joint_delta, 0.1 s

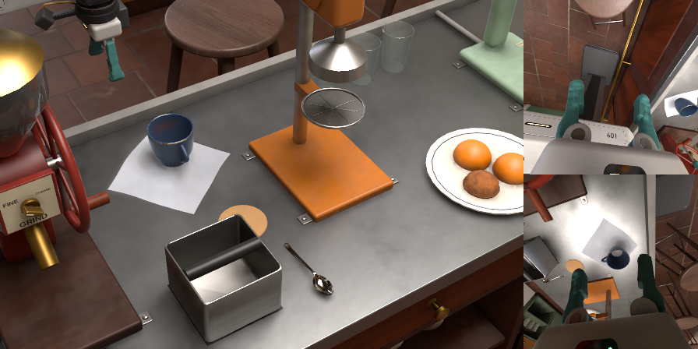R joints 83 13 -6 120 2 46 -90, 68 -527 1129, 0 0 -100, 0 100 0, 72. L joints -39 12 3 114 -1 54 42, 335 -62 1164, 0 0 -100, 0 -100 0, 72. Torso joints 808. Camera -280 -1599 1905, 38 62 -69, 86 -52 0

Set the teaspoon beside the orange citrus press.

R500501500499500501500500 L500500500499500502501500
